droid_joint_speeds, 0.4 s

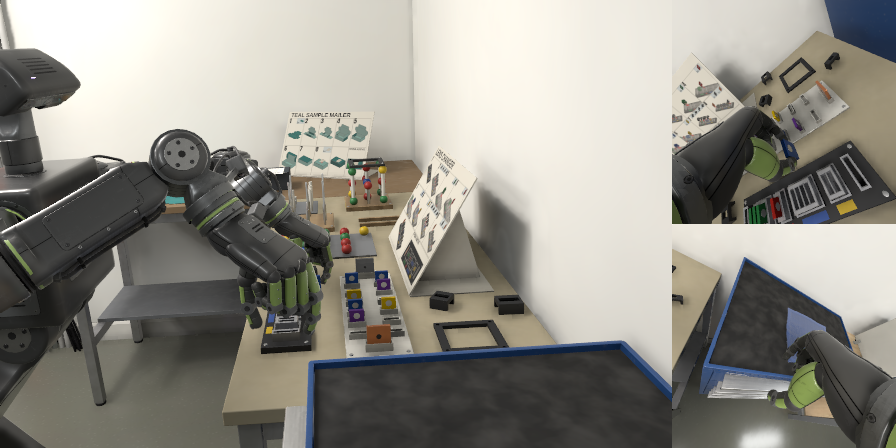R joints 105 72 -80 104 -109 89 -130, 492 -401 241, 0 1 -100, 93 -36 0, 36, tips 15 12 124, 15 81 125, 7 44 74, -10 40 66, -21 39 60. L joints 88 28 -85 107 52 -86 78, 516 51 110, 1 0 -100, -100 1 -1, 14, tips 15 -26 124, 15 -66 125, 7 -44 64, -10 -41 57, -22 -41 52. Torso joints 384. Base. Camera 557 -1056 558, 1 96 -29, 100 -3 -6

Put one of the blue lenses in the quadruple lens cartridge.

[0.00, 0.00, 0.00, 0.00, 0.00, 0.00, 0.00, 0.63, 0.000, 0.000, 0.000, 0.000, 0.000, 0.000, 0.000, 0.000, 0.000, 0.000, 0.000, 0.000, 0.000, 0.000, 0.000, -0.06, 0.23, 0.01, 0.51, -0.04, -0.17, 0.22, 1.00, 0.000, 0.000, 0.000, 0.000, 0.000, 0.000, 0.000, -0.002, -0.001, 0.001, -0.004, -0.002, -0.001, -0.003, -0.002, 0.001, 0.000, 0.000, 0.000]
